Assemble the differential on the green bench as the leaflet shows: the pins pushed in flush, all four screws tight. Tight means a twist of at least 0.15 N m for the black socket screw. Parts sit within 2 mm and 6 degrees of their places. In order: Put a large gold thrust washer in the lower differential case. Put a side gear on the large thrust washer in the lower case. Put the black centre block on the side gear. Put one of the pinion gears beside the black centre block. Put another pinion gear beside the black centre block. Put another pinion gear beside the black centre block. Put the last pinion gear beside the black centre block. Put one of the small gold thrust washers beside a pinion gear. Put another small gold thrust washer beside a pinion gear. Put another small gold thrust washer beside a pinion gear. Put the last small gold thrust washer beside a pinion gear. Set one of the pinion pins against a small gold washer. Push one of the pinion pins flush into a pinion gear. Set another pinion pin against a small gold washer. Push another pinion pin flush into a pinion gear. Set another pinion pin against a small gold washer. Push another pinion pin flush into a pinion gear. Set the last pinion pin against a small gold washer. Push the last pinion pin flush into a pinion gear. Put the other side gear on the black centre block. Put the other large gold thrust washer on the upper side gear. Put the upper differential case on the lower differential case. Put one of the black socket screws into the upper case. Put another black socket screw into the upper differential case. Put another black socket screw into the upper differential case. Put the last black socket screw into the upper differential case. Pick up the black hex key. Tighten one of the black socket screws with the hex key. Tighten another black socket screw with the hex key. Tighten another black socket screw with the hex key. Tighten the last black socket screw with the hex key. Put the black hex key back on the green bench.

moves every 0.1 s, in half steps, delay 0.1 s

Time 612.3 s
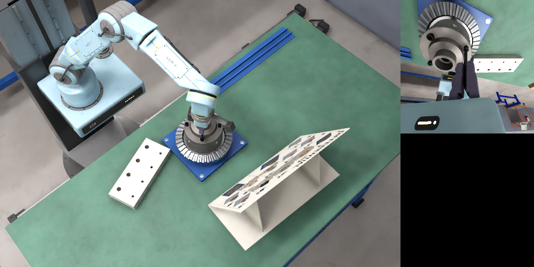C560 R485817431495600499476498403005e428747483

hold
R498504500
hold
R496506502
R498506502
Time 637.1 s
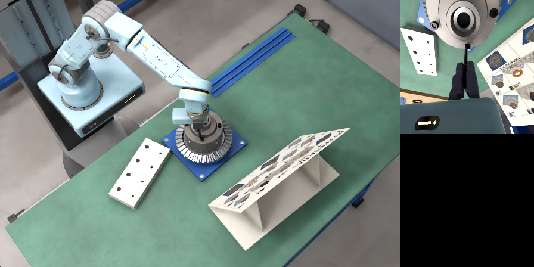C560 R484815431503600496600497499005e418742478

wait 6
Re506500506
hold
R502500502
hold
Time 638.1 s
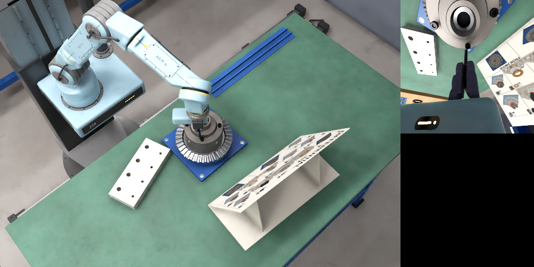C560 R484815431503600496600497499005e419742479

R500500500
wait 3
R500502500
R500504500
R500504500
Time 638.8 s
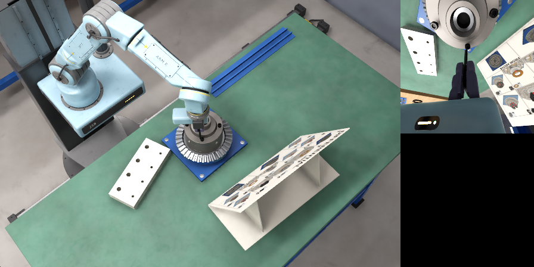C560 R484816431503600496600497499005e419742479

R500504500
R500506500
R500506500
R500506500
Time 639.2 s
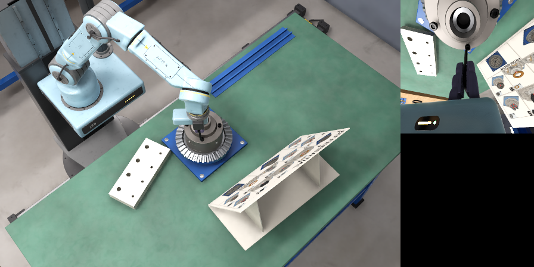C560 R484817431503600496600497499005e419742479

R500504500
R500506500
hold
hold
hold
R500500500
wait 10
R500502500
R500504500
R500506500
R500506500500504500500
R500504500500510500500
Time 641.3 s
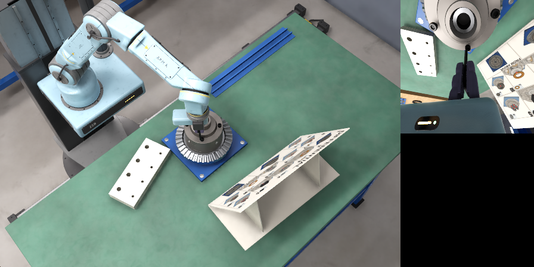C560 R484817431503600495600497499005e419742479

R500504500500514500500
R500504500500516500500
R500504500500516500500
R500506500500516500500
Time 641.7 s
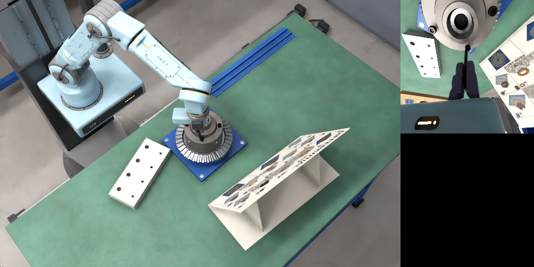C560 R484817431503600495599497490005e419742480

R500504500500516500500
R500504498502516502500
R500504498502516502500
R500506498500516500500
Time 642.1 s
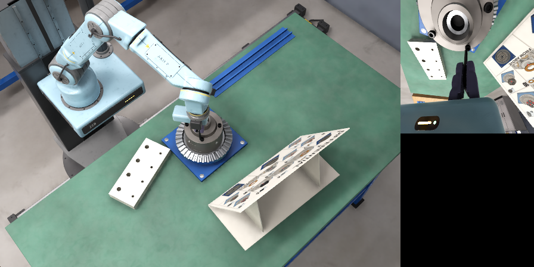C560 R484817431501600495597497477005e421742481

R500504500498518500500
R500504498500518500500
R500506500500516500500
R500506500500516500500
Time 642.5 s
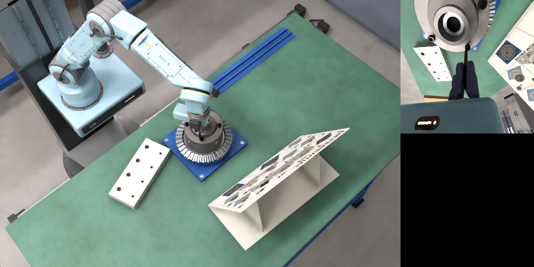C560 R484817431501600495594497465005e421743481

R498506500500516500500
R498504500500516500500
R498506500500516500500
R500506500500516502500
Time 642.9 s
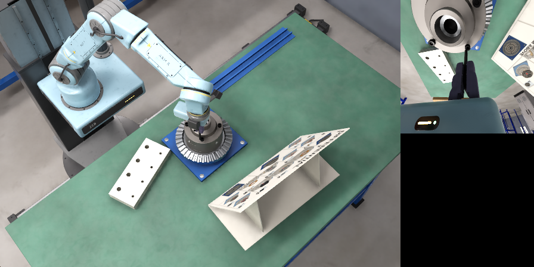C560 R484817431501600494588496453005e421743482

R500506498502516502500
R500504498502516500500
R500504498500516500500
R500506500498516500500
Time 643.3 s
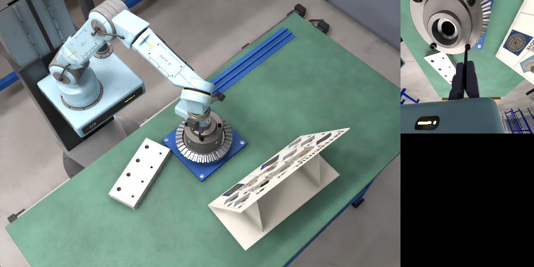C560 R484817431500600495583497444005e422743482

R500506498500516500500
R500504500500516500500
R500504500500516500500
R500504500500518500500
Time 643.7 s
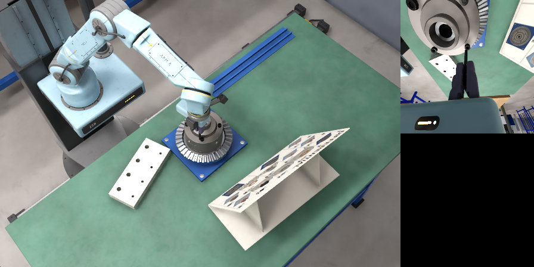C560 R484817431499600495575497434005e423743483

R500504500500518500500
R500506500500516502500
R500504500500516500500
R500504500500516500500
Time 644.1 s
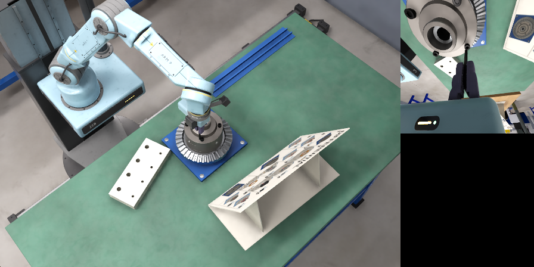C560 R484817431499600495567497426005e424744484

R500504500500516500500
R500504500500516500500
R500504498502516500500
R500506498502516500500
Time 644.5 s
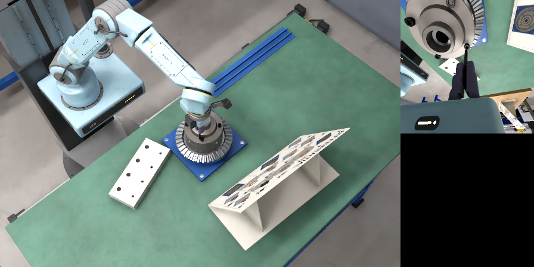C560 R484817431498600495556497417005e425744485

R500504500500516500500
R500504500498516500500
R500506500500516500500
R500506500500516500500
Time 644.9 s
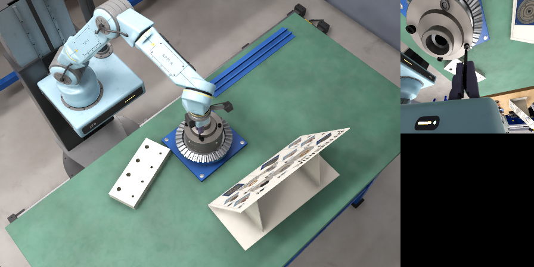C560 R483817431498600495547497412005e425744485

R500504500500516502500
R500504500500516502500
R500506500500516500500
R500506500500516500500
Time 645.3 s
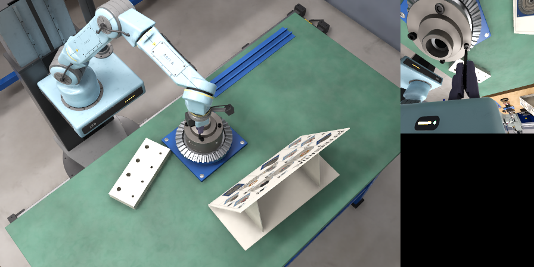C560 R484817431497600496536497407005e426745486

R500504500500516500500
R500504500500516500500
R500504500500516500500
R500504500502516500500
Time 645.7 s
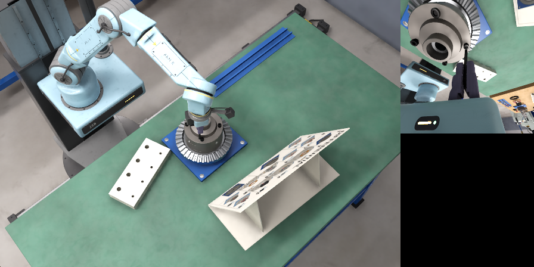C560 R483817431496600496523497403005e427745486

R500506500500516500500
R500504500500516500500
R500504500500516500500
R500506500500516500500
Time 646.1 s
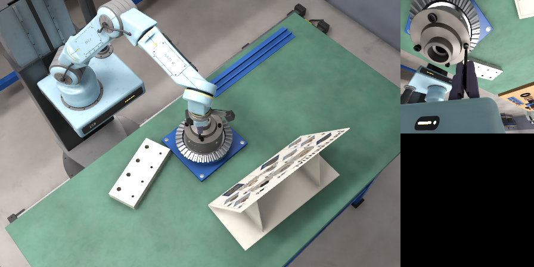C560 R483817431496600497511497401005e427746487

R500504500500518500500
R500504500500516500500
R500506500500516500500
R500506500500516500500
